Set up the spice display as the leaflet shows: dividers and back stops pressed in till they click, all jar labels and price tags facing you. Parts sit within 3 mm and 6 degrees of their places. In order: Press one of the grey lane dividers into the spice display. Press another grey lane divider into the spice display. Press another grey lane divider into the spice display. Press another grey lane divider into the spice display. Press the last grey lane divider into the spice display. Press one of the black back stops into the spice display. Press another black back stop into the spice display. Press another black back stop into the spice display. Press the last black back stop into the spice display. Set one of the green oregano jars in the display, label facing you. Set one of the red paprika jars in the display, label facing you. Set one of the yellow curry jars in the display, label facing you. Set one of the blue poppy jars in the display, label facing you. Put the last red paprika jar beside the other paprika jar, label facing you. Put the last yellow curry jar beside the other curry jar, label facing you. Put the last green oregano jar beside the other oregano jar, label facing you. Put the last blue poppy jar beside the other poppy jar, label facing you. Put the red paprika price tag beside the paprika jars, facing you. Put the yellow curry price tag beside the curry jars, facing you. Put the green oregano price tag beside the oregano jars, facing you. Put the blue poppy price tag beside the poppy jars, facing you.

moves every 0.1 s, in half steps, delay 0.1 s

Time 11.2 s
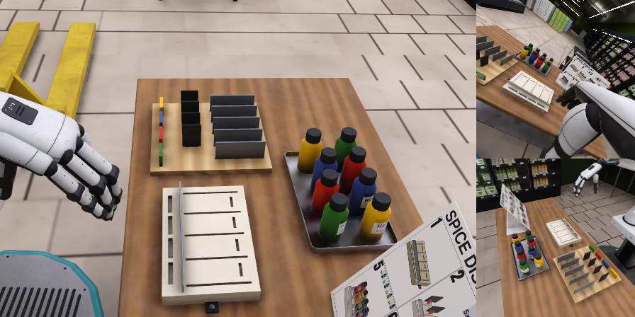C541 R440641386500600500600500501137t521485675i530648677m506649678r482650673l460647646e343554458

hold
B504503500
B515509500
B529517500
B540524500
B545527500
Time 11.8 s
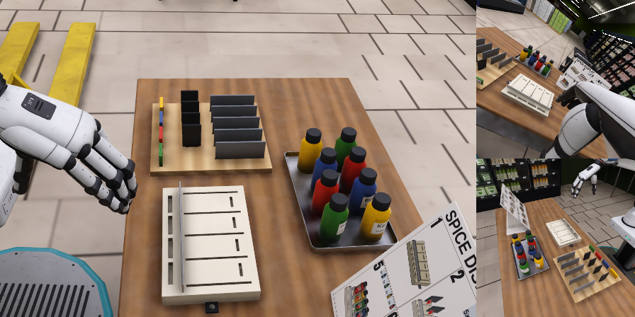C541 R450641392500600500600500501137t521485675i530648677m506649678r482650673l460647646e354554465

B542525500
B533520500
B519512500
hold
hold
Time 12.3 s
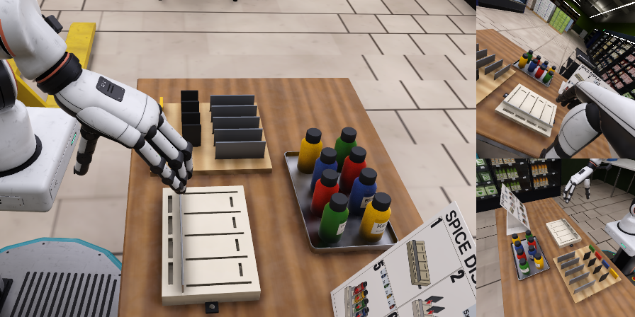C541 R465641401500600500600500501137t521485675i530648677m506649678r482650673l460647646e368554474

hold
hold
hold
hold
hold
hold
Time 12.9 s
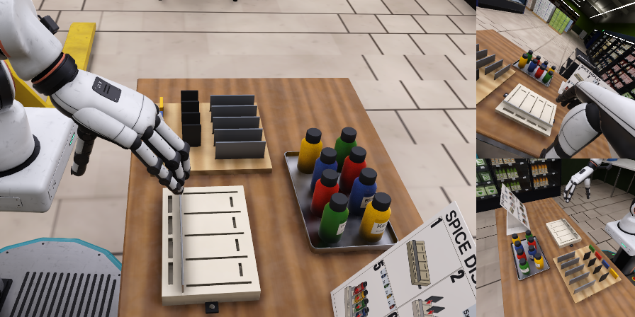C541 R465641401500600500600500501137t521485675i530648677m506649678r482650673l460647646e368554474

Ri501500500r500491501l500499501
Ri502500500m502500500r500454496l502475509
Ri503500500m503500500r502414462l507431500
Rr503424433l510412463
Rr503461430l507441435
Ri501500500r501492460l502480443
